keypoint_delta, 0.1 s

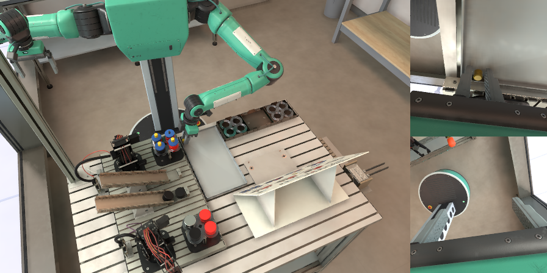R -644 757 922, -1 100 1, -98 -1 -21, 110. L -108 1108 862, -24 97 -9, 35 0 -94, 21. Base. Camera 1926, -1 78 62, 100 1 0

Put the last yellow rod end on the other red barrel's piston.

R500500500 L500500500493500519508500480 B500500500
